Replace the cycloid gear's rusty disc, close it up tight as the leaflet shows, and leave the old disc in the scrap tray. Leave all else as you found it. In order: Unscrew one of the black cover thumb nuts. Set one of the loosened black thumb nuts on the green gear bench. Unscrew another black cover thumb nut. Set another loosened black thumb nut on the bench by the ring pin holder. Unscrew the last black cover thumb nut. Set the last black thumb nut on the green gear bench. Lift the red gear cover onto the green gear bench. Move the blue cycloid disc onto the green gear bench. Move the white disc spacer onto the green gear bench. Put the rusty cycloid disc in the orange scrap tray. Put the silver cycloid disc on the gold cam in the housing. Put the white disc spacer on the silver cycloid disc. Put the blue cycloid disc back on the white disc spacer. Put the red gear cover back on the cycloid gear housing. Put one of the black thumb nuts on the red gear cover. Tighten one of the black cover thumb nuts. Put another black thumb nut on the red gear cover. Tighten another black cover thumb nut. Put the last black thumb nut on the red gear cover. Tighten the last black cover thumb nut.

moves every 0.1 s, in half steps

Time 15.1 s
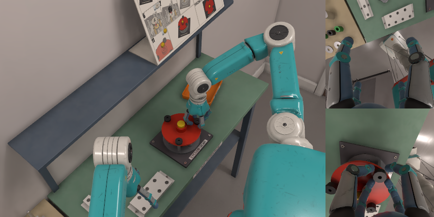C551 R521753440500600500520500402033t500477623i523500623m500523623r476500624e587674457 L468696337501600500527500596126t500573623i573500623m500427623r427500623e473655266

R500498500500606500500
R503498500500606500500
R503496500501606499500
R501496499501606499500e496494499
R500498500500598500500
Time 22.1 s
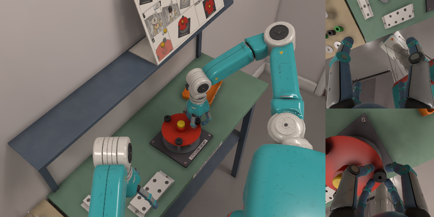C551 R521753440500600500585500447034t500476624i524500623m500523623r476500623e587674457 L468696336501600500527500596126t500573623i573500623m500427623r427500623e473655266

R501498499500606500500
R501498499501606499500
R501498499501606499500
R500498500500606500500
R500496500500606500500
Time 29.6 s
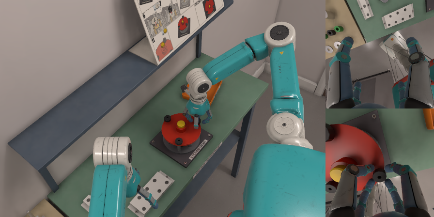C551 R521752440500600500596500474034t500476623i523500623m500524623r477500623e587674457 L468696336501600500527500596126t500573623i573500623m500427623r427500623e473655266

hold
hold
R501498499500500500500
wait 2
Rt500503500i497500500m500496500r504500500
Rt500504500i496500500r505500500
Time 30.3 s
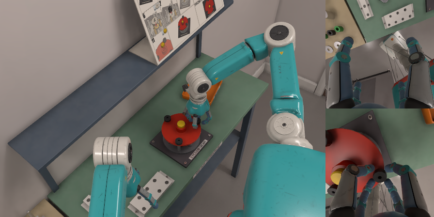C551 R521752440500600500595500470031t500477623i522500623m500522623r478500623e587674457 L468696336501600500527500596126t500573623i573500623m500427623r427500623e473655266

R503496500500496500500m500496500r505500500
R503496500500494500500t500504500i496500500m500495500r505500500
R501498499500488500500t500504500i498500500r505500500
R501498499500476500500t500499500i501500500m500495500r501500499
R500498500500446500500t500503499i494500498m500495498r507500497
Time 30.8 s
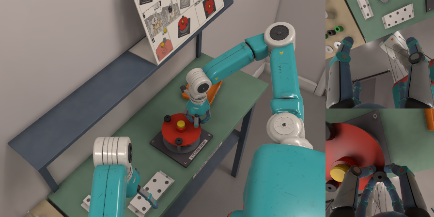C551 R521752440500600500599500486025t500480623i521500623m500518624r482500624e587674457 L468696336501600500527500596126t500573623i573500623m500427623r427500623e473655266

R501498501500416500500t500509496i485500493m500486493r515500493
R501496501499402501500t500516492i477500488m500479488r521500488e501496499
R500496500499400501500i477500487m500479487r522500487
R500496500499400501500
R500496500499398501500i478500488r521500488
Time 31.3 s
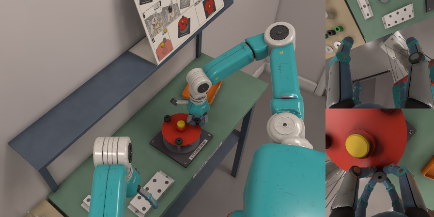C551 R521752440500600500571500571021t500482622i518500622m500517622r484500623e587674457 L468696337501600500527500596126t500573623i573500623m500427623r427500623e473655266

R500496500500400500500
R501496499500400500500
R500496497499398501500
R500496497499398501500
R500496497499400501500e499494499
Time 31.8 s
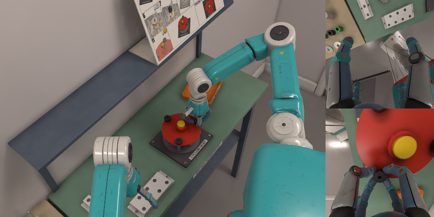C551 R521753441500600500482500598021t500482622i518500622m500517622r483500623e587674457 L468696337501600500527500596126t500573623i573500623m500427623r427500623e473655266

R500496497500400500500
R500496497500398500500
R501496496499398501500
R503496497499400501500
R503496497500398500500
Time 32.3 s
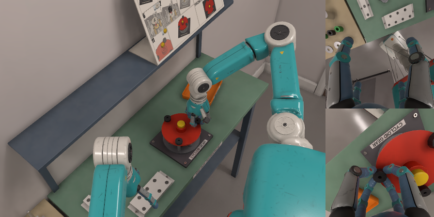C551 R521752441499600500409499542021t500482622i518500622m500517622r483500623e588674457 L468696337501600500527500596126t500573623i573500623m500427623r427500623e473655266

R503496497499398499500
R503496497499406499500
R503496497500442500500
R503494497
R503492497
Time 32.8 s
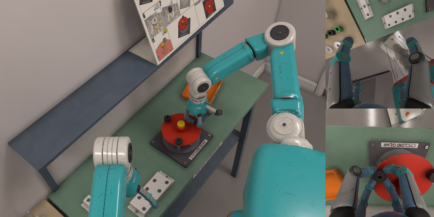C551 R521752440500600500401500488021t500482622i518500622m500517622r483500623e587674457 L468696337501600500527500596126t500573623i573500623m500427623r427500623e473655266

hold
R504494498
hold
hold
hold
R503488497m501480489
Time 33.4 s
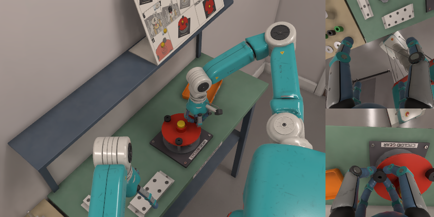C551 R521751440500600500401500488021t500482622i518500622m500517622r483500623e588674457 L468696337501600500527500596126t500573623i573500623m500427623r427500623e473655266

R504482498500504500500m501480489
R512480505500528500500m501480489r520500489
R521482513500556500500m501480489
R531494519500578500500m501480489
R535508520500594500500m501480489
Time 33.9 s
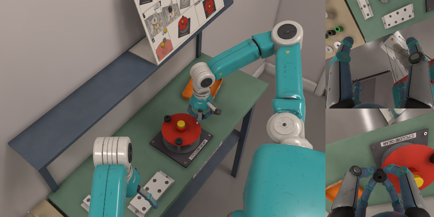C551 R525748443500600500403500526021t500482622i518500622m500517622r483500623e593672456 L468696337501600500527500596126t500573623i573500623m500427623r427500623e473655266

R535516520501602499500m502480489
R531520519501604499500m502480489
R528522517500604500500m502480489
R526524515500606500500m502480488
R522526514500604500500m502480488
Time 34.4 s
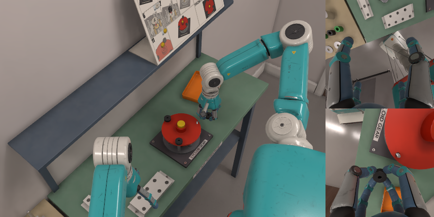C551 R533754448500600500469500595021t500482622i518500622m500517622r483500623e599671454 L468696336501600500527500596126t500573623i573500623m500427623r427500623e473655266

R521528513500602500500m502480488r520499489
R519530512501602499500m502480488r520499489
R516534509501604499500m502480488r520499489
R515536508503604500500m502480488r520499489
R513538506501602501500i478499487m502480488r520499489
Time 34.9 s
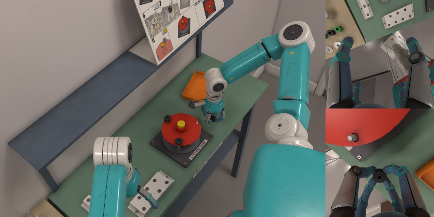C551 R538764451500600500562500579021t500482622i518500622m500517622r483500623e599672454 L468696336501600500527500596126t500573623i573500623m500427623r427500623e473655266

R510540504500592500500i478499487m502480488r520499489
R506536502500574500500i478499487m502480488r520499489
R501528501500542500500m502480488r520499489
R501518499500514500500i478499488m502480489r520499489
R501508499i478499488m502480489r520499489
